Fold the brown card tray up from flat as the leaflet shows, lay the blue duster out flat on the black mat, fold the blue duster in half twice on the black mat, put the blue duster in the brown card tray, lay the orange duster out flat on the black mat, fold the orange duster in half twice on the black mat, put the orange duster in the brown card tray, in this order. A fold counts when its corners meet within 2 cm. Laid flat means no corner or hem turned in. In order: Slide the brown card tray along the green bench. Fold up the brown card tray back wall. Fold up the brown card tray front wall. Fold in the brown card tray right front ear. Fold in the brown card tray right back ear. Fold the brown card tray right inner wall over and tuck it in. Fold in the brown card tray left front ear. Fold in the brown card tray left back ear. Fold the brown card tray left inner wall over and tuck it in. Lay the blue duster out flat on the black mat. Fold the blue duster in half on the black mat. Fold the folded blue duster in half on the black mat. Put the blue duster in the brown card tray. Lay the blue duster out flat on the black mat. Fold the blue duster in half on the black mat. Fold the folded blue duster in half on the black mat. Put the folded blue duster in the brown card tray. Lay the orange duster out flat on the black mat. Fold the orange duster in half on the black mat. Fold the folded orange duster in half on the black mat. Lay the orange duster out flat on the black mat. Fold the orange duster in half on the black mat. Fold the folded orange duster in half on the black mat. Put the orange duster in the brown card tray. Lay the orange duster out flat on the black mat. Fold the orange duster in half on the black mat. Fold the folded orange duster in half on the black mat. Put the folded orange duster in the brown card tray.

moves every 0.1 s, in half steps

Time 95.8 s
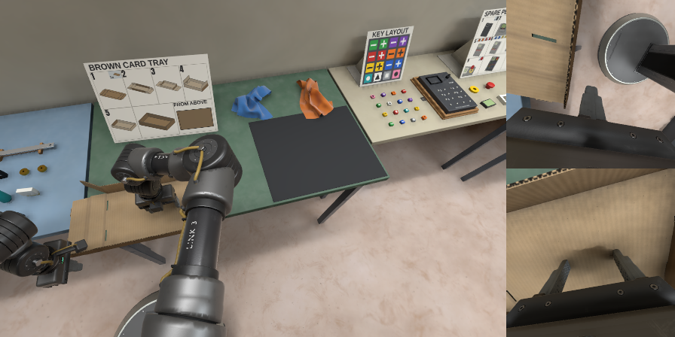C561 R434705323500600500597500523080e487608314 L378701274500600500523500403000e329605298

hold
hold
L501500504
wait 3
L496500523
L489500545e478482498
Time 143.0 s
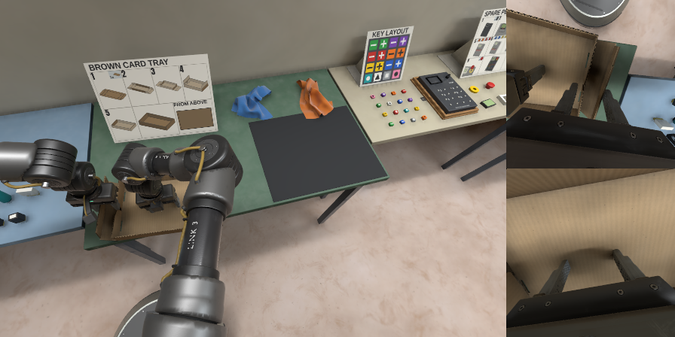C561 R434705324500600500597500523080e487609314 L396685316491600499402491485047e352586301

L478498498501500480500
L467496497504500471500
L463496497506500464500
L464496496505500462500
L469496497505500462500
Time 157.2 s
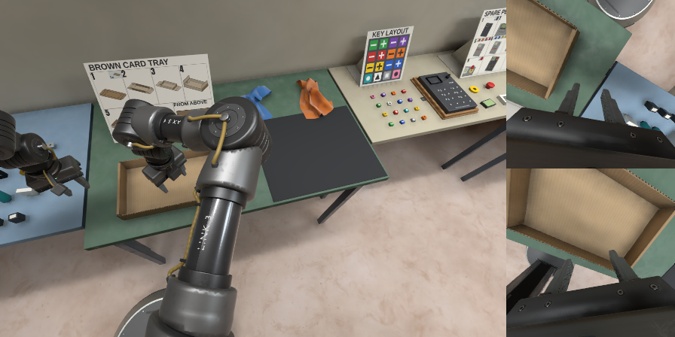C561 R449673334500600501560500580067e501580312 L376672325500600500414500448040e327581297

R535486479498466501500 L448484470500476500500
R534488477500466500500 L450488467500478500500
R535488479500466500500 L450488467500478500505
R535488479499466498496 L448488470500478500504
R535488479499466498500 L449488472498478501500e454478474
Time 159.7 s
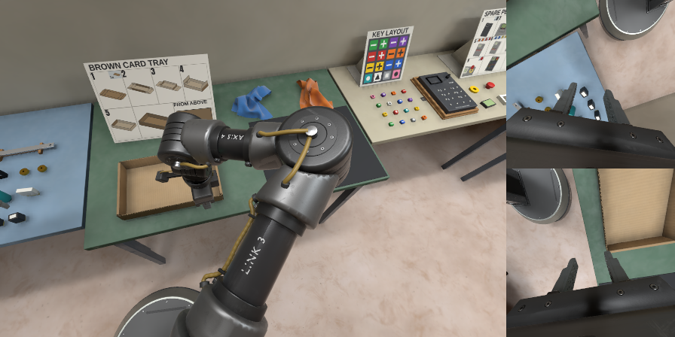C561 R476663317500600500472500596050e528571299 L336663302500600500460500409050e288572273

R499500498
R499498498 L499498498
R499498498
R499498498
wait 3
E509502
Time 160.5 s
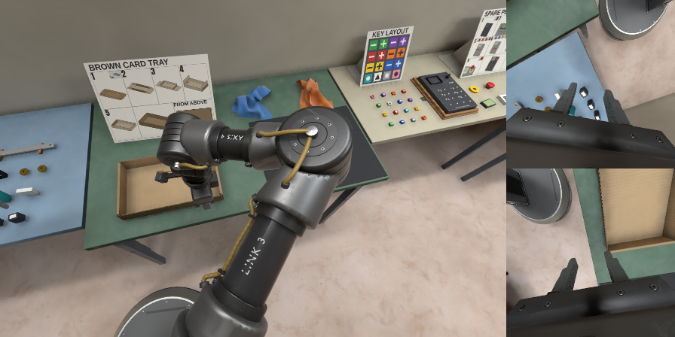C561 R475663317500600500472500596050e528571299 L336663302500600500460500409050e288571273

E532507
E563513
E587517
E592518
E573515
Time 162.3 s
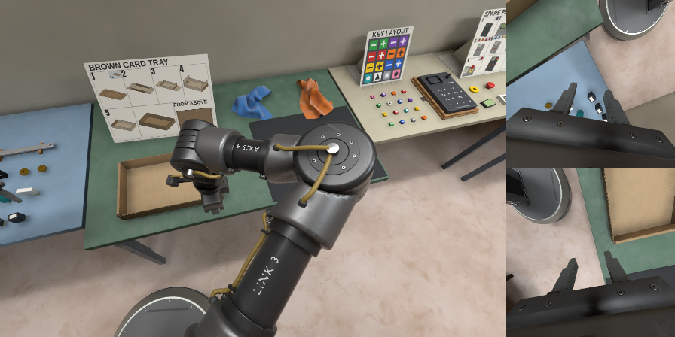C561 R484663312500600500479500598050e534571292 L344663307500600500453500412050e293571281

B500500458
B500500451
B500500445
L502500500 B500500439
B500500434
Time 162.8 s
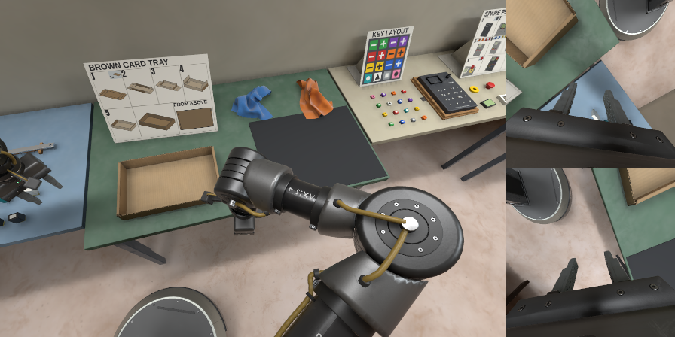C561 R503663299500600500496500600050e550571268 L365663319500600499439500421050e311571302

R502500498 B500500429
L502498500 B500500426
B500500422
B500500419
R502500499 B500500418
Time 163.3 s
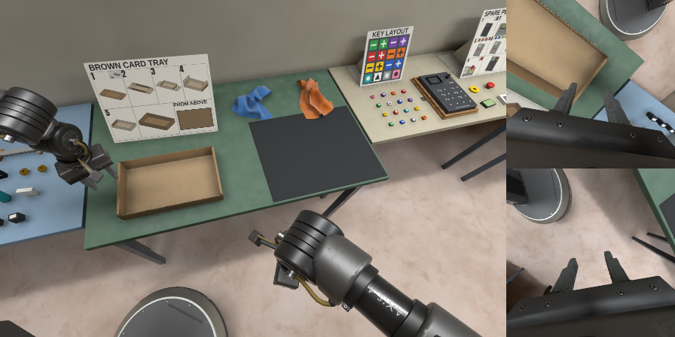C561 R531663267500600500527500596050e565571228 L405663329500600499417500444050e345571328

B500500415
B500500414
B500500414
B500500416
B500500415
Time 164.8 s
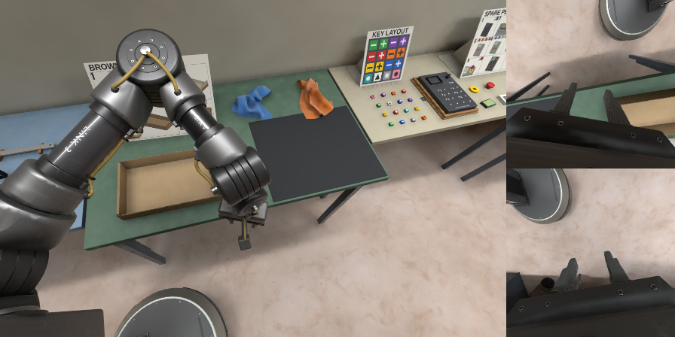C561 R548663166500600500587500549050e543571111 L503663299499600500402500519050e464571339

B500500469
R499498502 B500500477
L499500502 B500500484
R501500504 L499500504 B500500491
hold
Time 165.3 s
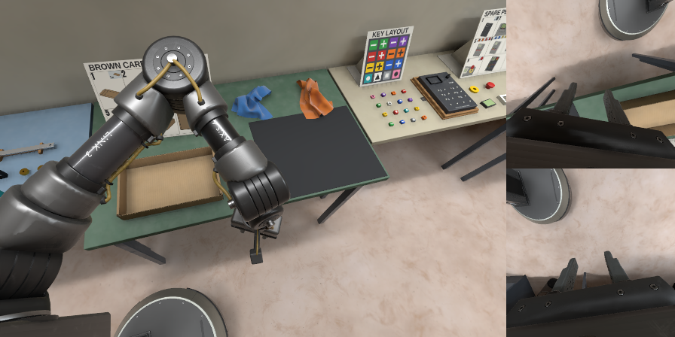C561 R546663156500600500591500542050e536571101 L511663292500600500404500526050e475571336

R499500502
hold
hold
hold
B502500500
B506500500
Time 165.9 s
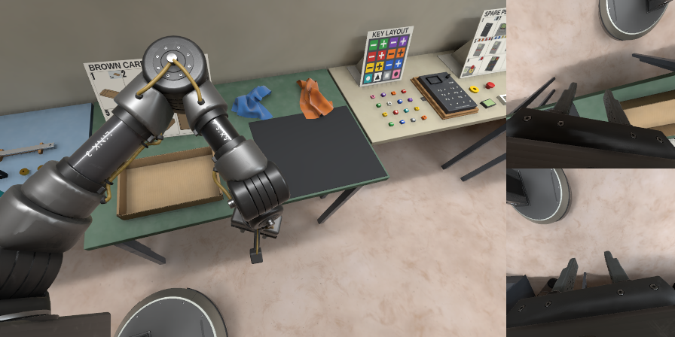C561 R546663157500600500591500542050e536571101 L511663292500600500404500526050e475571336

B513500500
B520500500
B527500500
B534500500
B540500500
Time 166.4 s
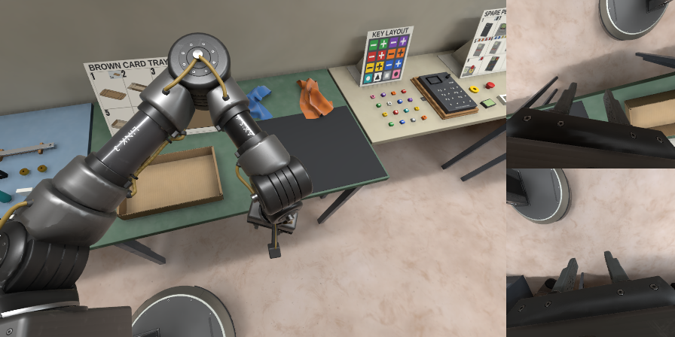C561 R557663160500600500591500542050e547571104 L522663295500600500404500526050e486571339

B547500500
B552500500
B557500500
B561500500
B565500500
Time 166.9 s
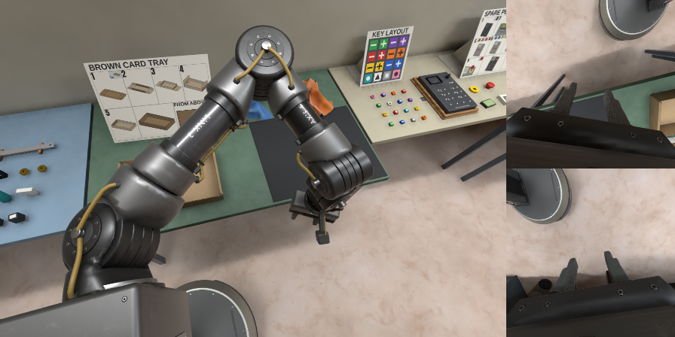C561 R585663167500600500591500542050e575571112 L549663302500600500404500526050e514571346

B568500500
B570500500
B573500500
B574500500
B574500500
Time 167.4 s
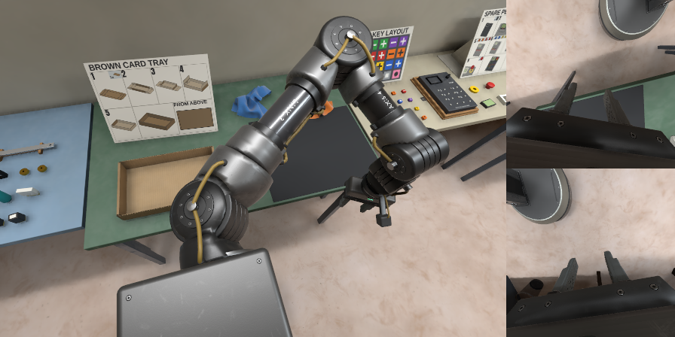C561 R622663177500600500591500542050e612571121 L586663312500600500404500526050e551571356

B573500500
B573500500
B570500500
B568500500
B566500500
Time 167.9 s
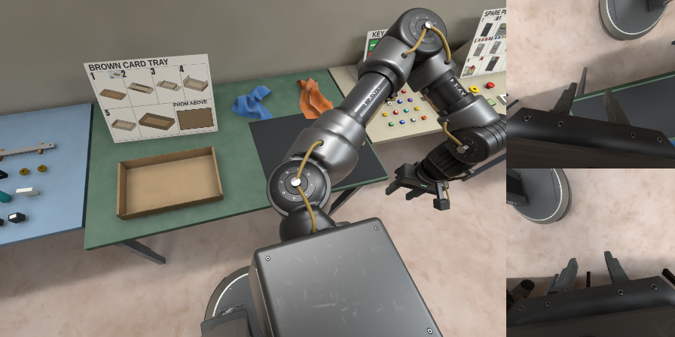C561 R659663186500600500591500542050e648571131 L623663322499600500404499526050e587571365

B563500500
B557500500
B553500500
B548500500
B542500500
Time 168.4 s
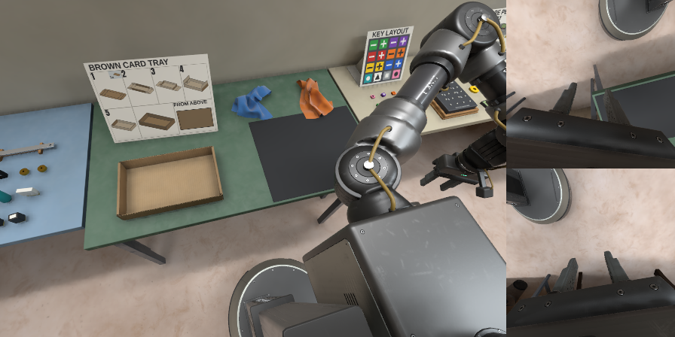C561 R688663194500600500591500542050e678571139 L653663330499600500404500526050e617571373

B535500500
B529500500
B522500500
B515500500
B508500500
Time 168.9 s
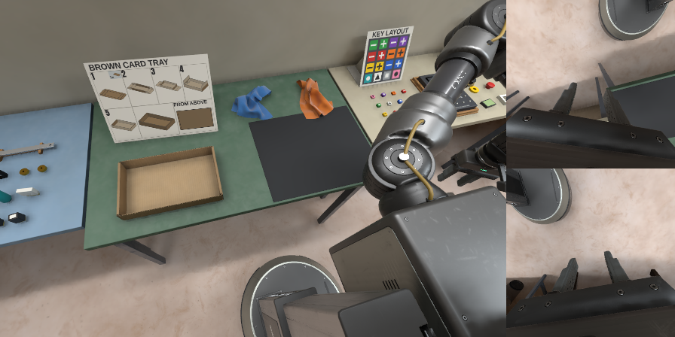C561 R702663198500600500591500542050e691571143 L667663333499600500404499526050e631571377

B503500501
B502500506
B503500513
B504500521
B506500528
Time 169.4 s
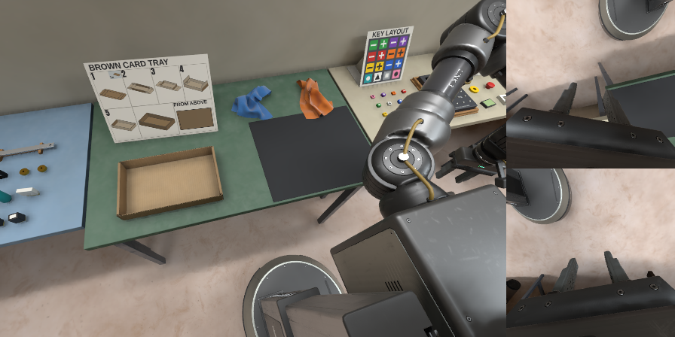C561 R705663202500600500589500545050e696571147 L665663337500600500403500523050e628571379

R501500504 L499502504 B508500535
B509500541
B510500547
B512500553
B514501559
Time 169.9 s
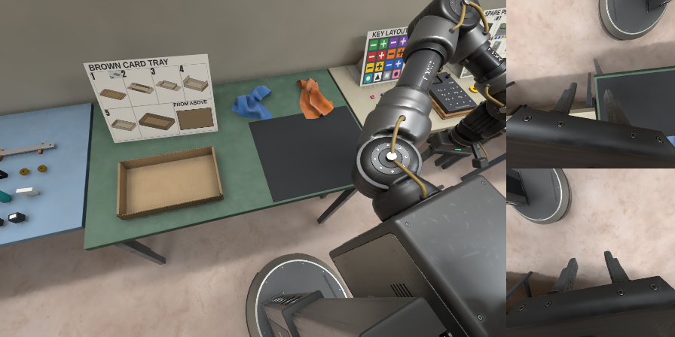C561 R713663225500600500581500558050e714571169 L653663352500600500400500508050e609571388

R501500503 L499500502 B515501564
B515501567
B516501573
B517501575
B518501578
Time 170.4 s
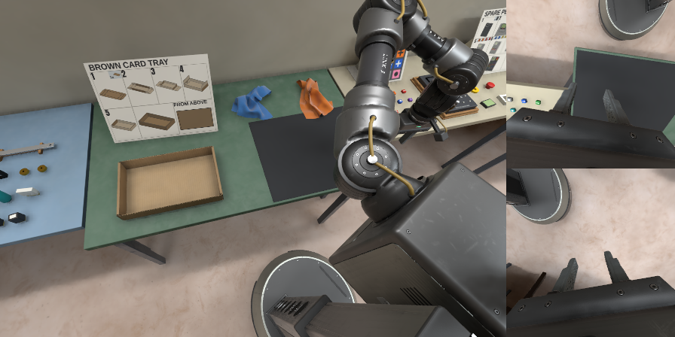C561 R719663265500600500563500577050e735571211 L628663371500600500402500482050e577571395

B518501581
B519501584
B519502584
L497500500 B520502586
B520502586
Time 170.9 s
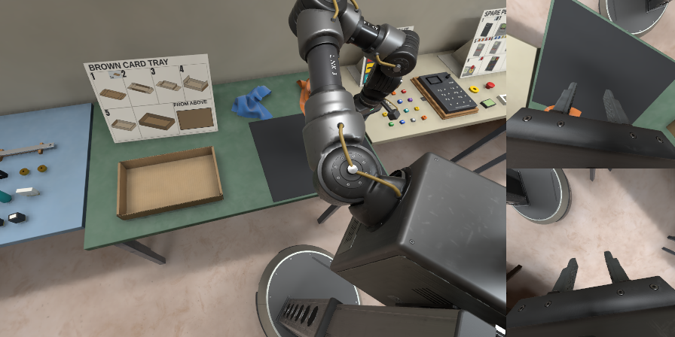C561 R715663308500600500540500592050e744571266 L598663385500600500411500455050e538571392

R498500501 B520502586
B519502584
B519502583
R499498498 B518502580
B518502577
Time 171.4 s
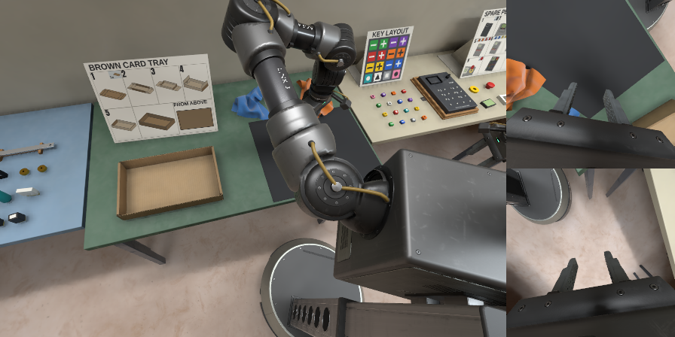C561 R692663356500600500506500600050e736571321 L556663388500600499431500427050e501572377

B517501573
B516501570
B515501566
B514501562
L500498500 B513501556
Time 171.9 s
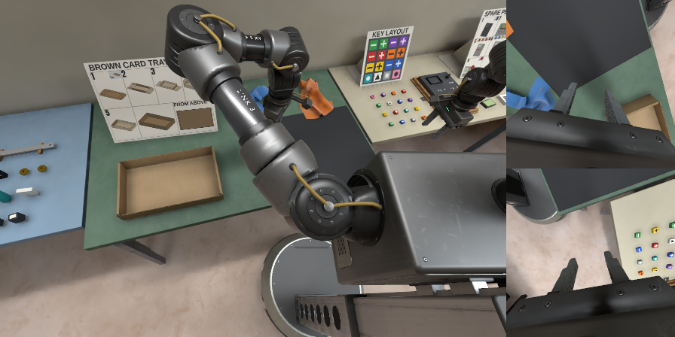C561 R669663383500600500483500598050e717571363 L529663383500600499450500413050e475572357

R502500498 B511501550
L502498500 B510501544
B509501539
B507501532
L502500500 B505501525
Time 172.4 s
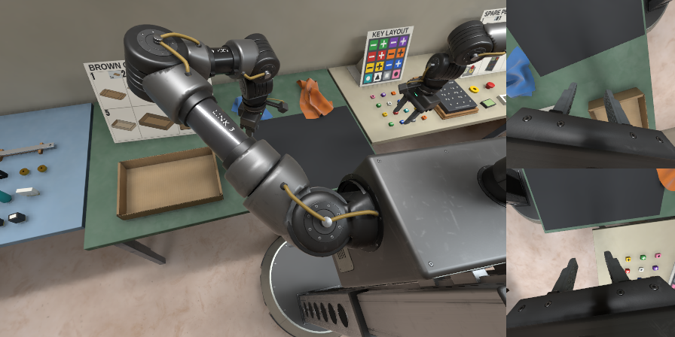C561 R648663399500600500466500594050e701571386 L510663375500600500465500406050e463571342

R502498498 B504501518
B503501511
L502500500
R502500498
hold
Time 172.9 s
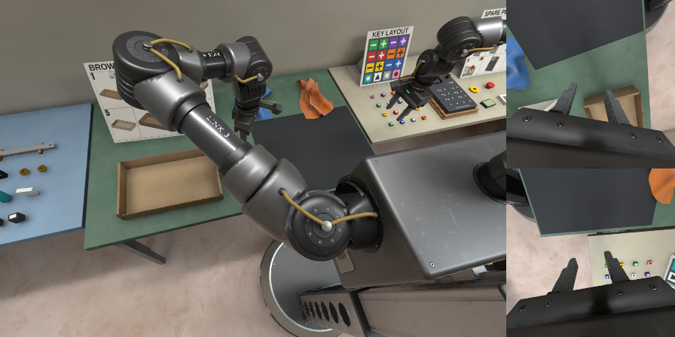C561 R642663403500600500462500592050e697571391 L505663373500600500470500405050e460572339

hold
hold
R498500502 B500500500
R485504503502494498500
R468508507507486497500
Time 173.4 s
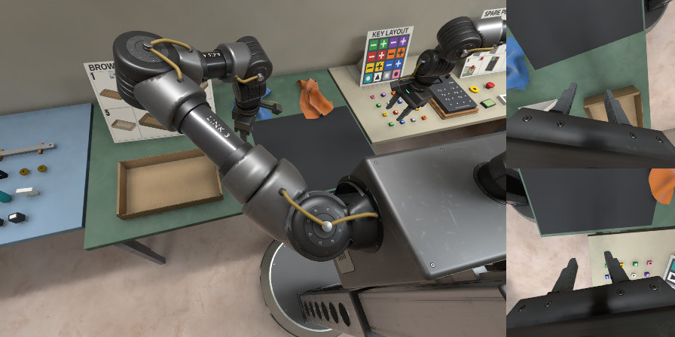C561 R641663403500600501461500592050e696571391 L505663373500600500470500405050e460571339

R444512512511474496500
R427516514513468495500
R418518517515464495500
R418518519515464495503
R420518517515464495500e410504519
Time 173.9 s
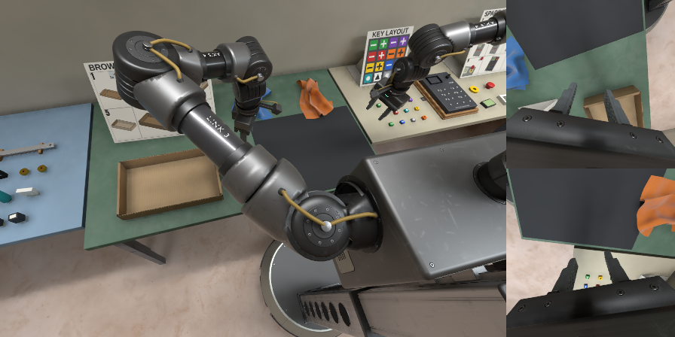C561 R624667407503599512438492578053e677572398 L505663373500600500470500405050e460571339

R420518519517464496496
R418516517517464496500
R416516516515464495495
R416516516515466495500
R416518516515464495500
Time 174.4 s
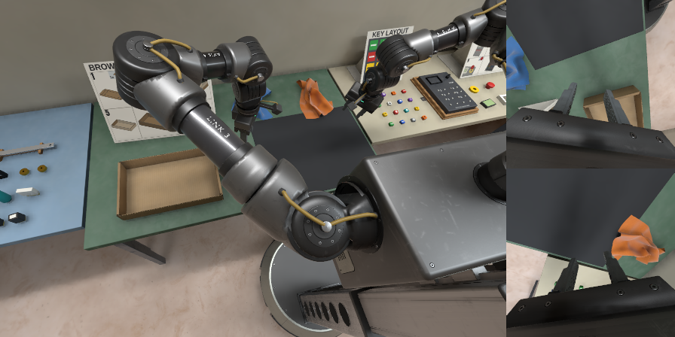C561 R604672411501597526417487554048e655575400 L505663373500600500470500405050e460572339

R418518517517464496500e419512496
R418518517517464496500
R416518516517464496500
R416518516515464495500
R416518518515464495500
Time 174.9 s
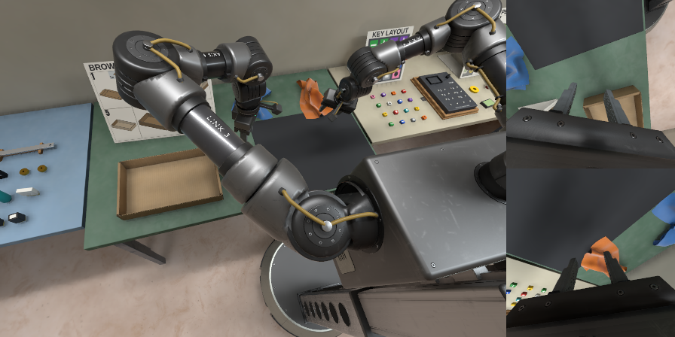C561 R585676415496593537405485527048e636579398 L505663373500600500470500405050e460571339

R416518518515464495500
R414520518517464496500e434518481
R414520520517464496500
R414520520517464496500
R414522520515464495503e451534481
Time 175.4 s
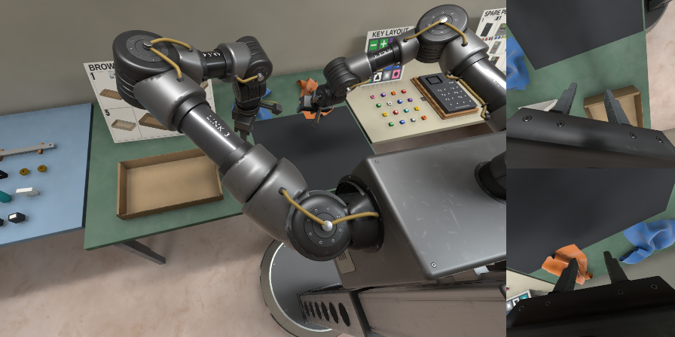C561 R562681420487587548401489492048e620584394 L505663373500600500470500405050e460571339

R414524520515464495500e460552485
R414524520515464495500e468564489
R411528521517464496496e468568487
R410532525517466498495e467572480
R411542531513470497500e463586471
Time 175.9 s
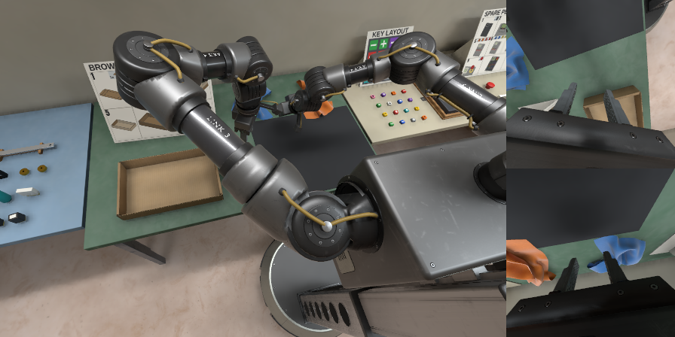C561 R540688425475581553408497461046e610599389 L505663373500600500470500405050e460572339

R418550539511476498500e461590463
R440552538506486499500
R464544531e467562464
R484524519
hold
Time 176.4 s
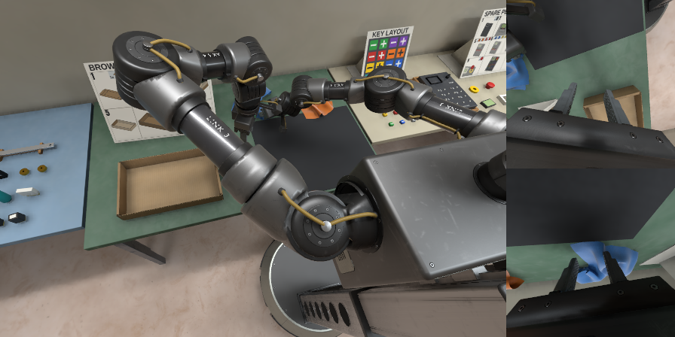C561 R526698433471579553413501451046e601616380 L505663373500600500470500405050e460572339

hold
hold
hold
hold
hold
R502500502
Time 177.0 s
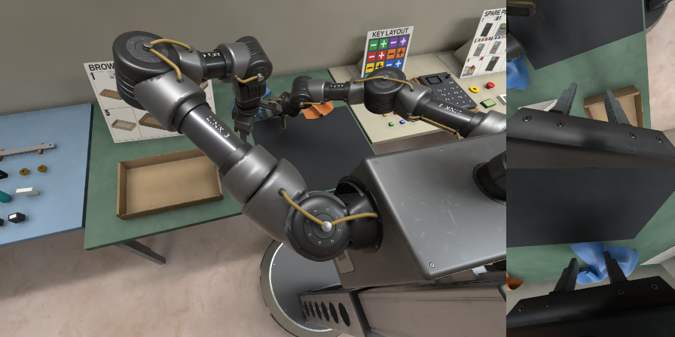C561 R526699433470579553413500451046e601616381 L505663373500600500470500405050e460572339

hold
hold
hold
R498510502
R497522503
R497526503e493530484
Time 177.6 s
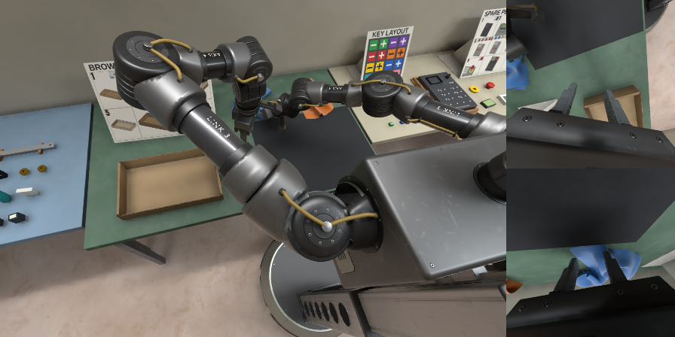C561 R526702434470579553413500451046e600618379 L505663373500600500470500405050e460572339

R497520503
R500514502
R500508500
hold
R500506500
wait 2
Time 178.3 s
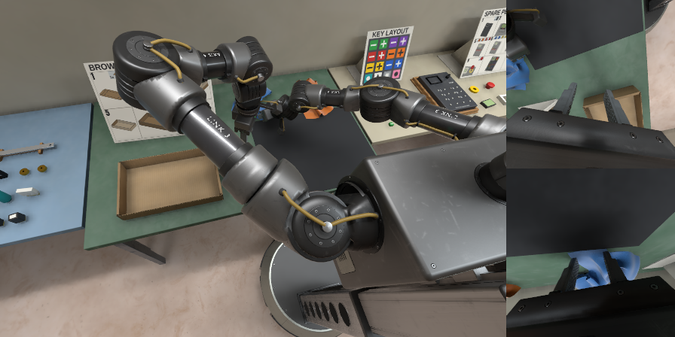C561 R525704434470579554413500451046e599621377 L505663372500600500470500405050e460571339

R500506500500500500493
hold
hold
hold
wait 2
R502506498498500498494
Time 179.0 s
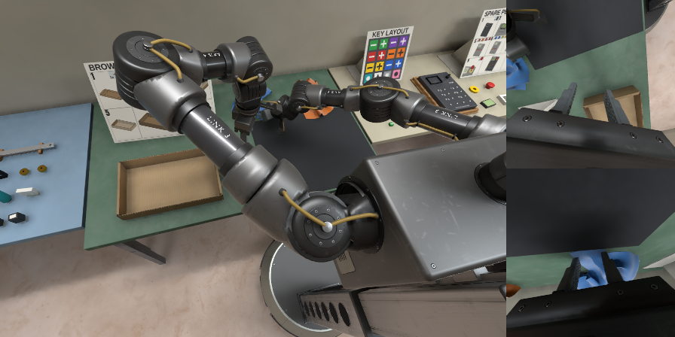C561 R525704434470578554413500451033e599622377 L505663372500600500470500405050e460571339

hold
hold
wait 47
R502506498500500500493
hold
hold
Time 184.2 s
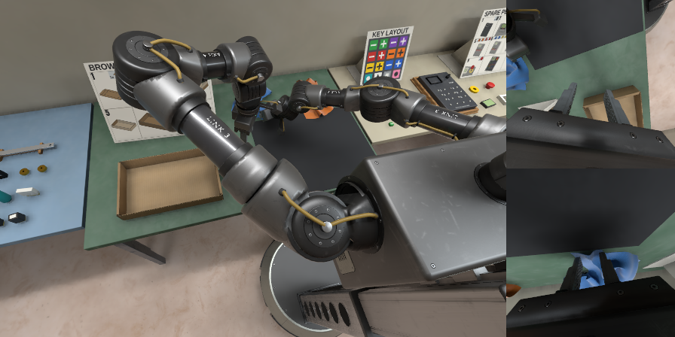C561 R525704434469578554413500451026e600621378 L505663373500600500470500405050e460571339

hold
R500506500498498498493
hold
hold
hold
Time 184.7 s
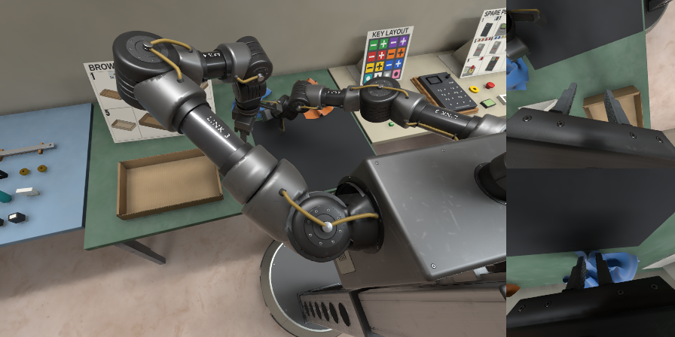C561 R525704434469579554413500451019e599621377 L505663372500600500470500405050e460571339

R502506500500500500494
hold
hold
R502506500498500498500
hold
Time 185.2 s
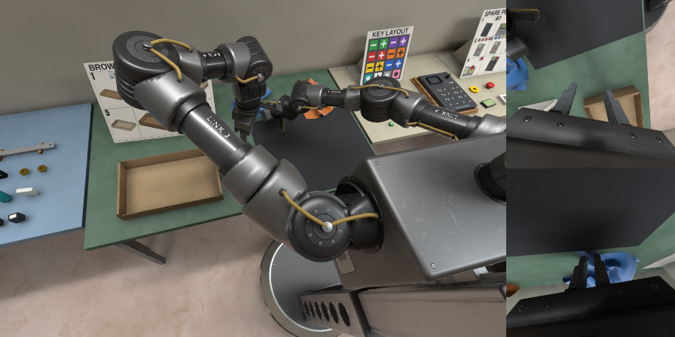C561 R525704434469578554413500451013e599621377 L505663372500600500470500405050e460571339

hold
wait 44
R502506500500500500495
hold
R502506500498500500495
hold
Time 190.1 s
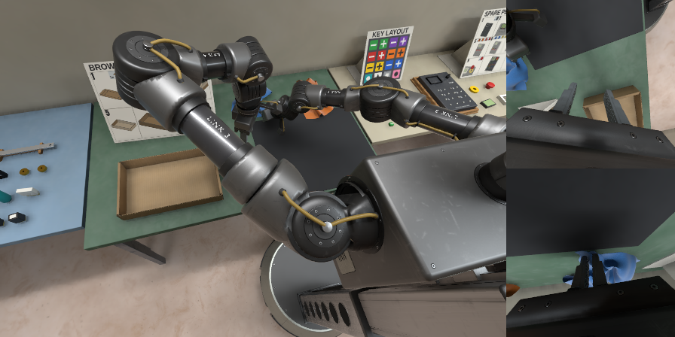C561 R525704434469578554413500451008e599621377 L505663372500600500470500405050e460571339

hold
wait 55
R505496497
R508486493
R514474485498502498495
R524468477497504497500
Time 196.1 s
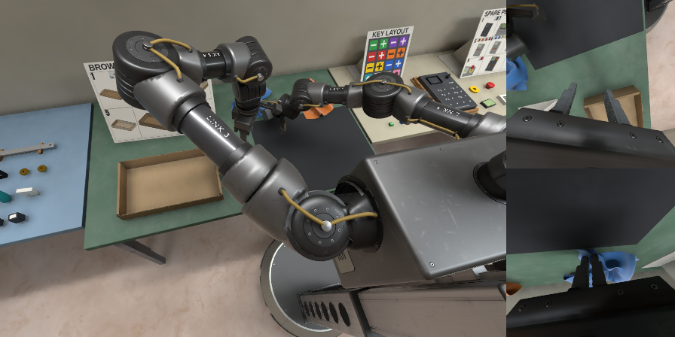C561 R527701433470579553413500451007e602619380 L505663373500600499470500405050e460571339

R531468470493504496500
R538474467491504496500
R540480468491504496500
R540480468493506494500
R532482474493504494500
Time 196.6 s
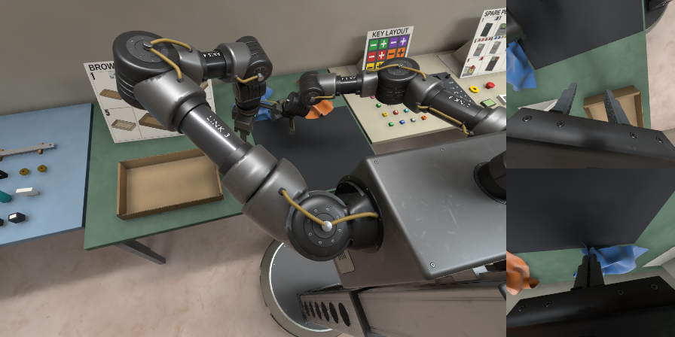C561 R534695426474583550411500454002e610613388 L505663373500600500470500405050e460571339

R525486479495504497500
hold
hold
R502500500
hold
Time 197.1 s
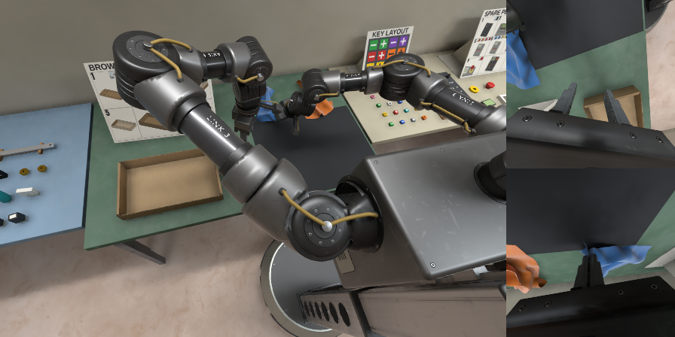C561 R538693423477585548410500456002e612611389 L505663373500600500470500405050e460571339

hold
hold
hold
R505502495498500500500 L502504509500508500500
R512502492496502499500 L504510517500516500500
R523504489495504497500 L506518528500524500500
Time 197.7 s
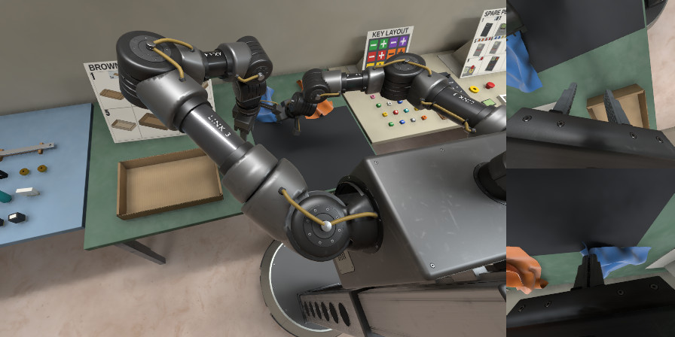C561 R540693421477585547410500457002e613611390 L506664375500600499463500407050e461572340

R530504486495504497500 L507522534500532500503
R533504483495504497500 L508526539500536500500
R533504481495504497500 L509526541500536500500
R531504480494504499500 L509524541502536500495
R533502483494504499500 L509524541502536500500
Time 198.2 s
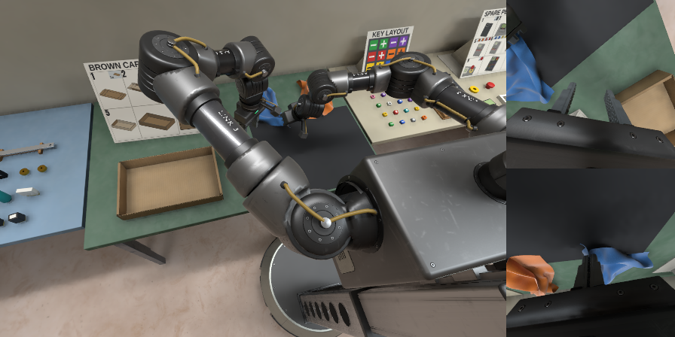C561 R548695417480588544409500460002e618612392 L507670385500600499437500422053e466576347

R532502485495504497500 L509524541502538500500
R533504483493504496500 L511526541500536500500
R533506483493506496500 L511526541500536500500
R533504483495506497500 L509524541500536500500
R533504483495504497500 L507524541502538500500e531508525
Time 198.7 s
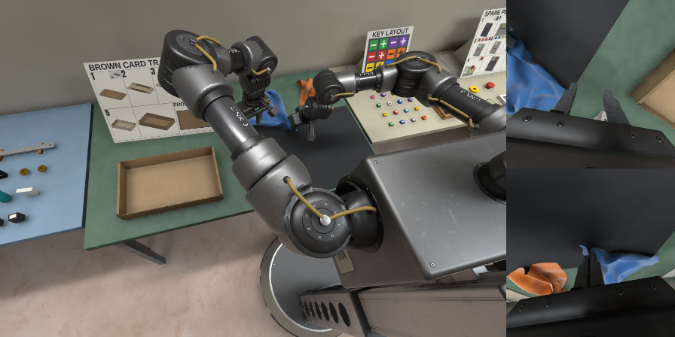C561 R556695413484590540407500463002e623612394 L510677395500600499416499446048e474579354

R533502483494504499500 L507524541502536498503
R533502481492504498500 L507524543502536498500
R533502483495504497500e515492507 L507524541500534500500
R526504485495504497500e507484506 L509520535500530500495
R519502490 L505516524502522500500
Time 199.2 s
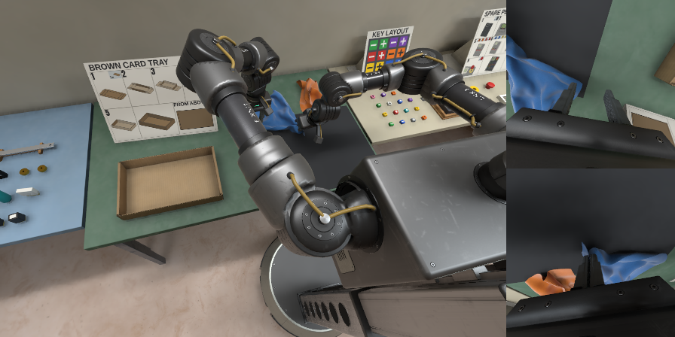C561 R563696409487592536406500466002e627611396 L512682405500600499404500472049e482582360

R510500494 L501508513502512500500
R505500497
hold
hold
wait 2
R500486502498502500500e496482501
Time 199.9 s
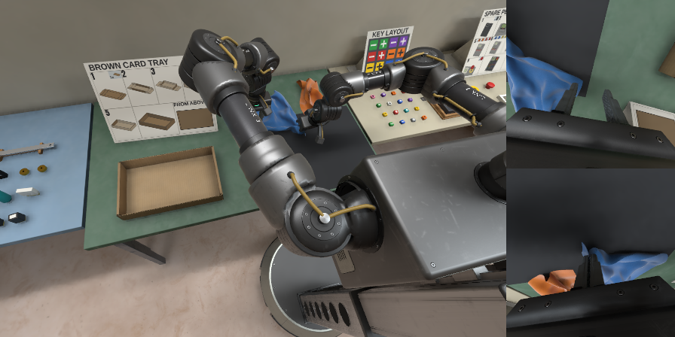C561 R564696408487593535406500466002e628611396 L512683406500600500403500475046e483583360

R499470506e493460505
R498448510496504499500e488430506
R499436512495504497500e487416503
R499424514495504497500
R497426514494504499500e492424498
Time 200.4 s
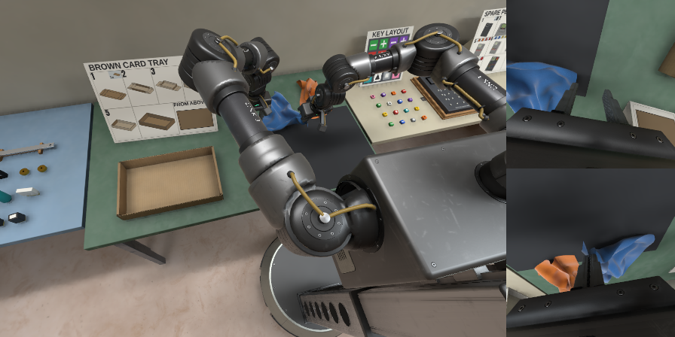C561 R564682411490594532405500469002e626595397 L512683405500600500403500475046e483583361

R499428514494504499500e497424495
R498426516496504499500
R499428514494504499500e500438492
R498424516494504499500e499428487
R500426516
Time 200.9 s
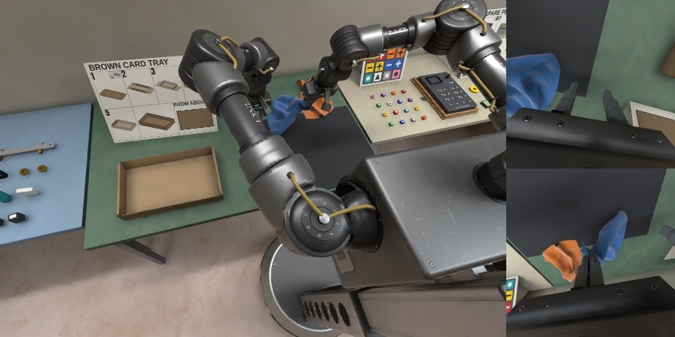C561 R563665415491595529404500472002e626578395 L512683406500600500403500475046e483583360

R501428515497504497500e498434483
R501426515495504497500e494432480
R499428514494504499500
R498442510496502499500
R498456508498502500500
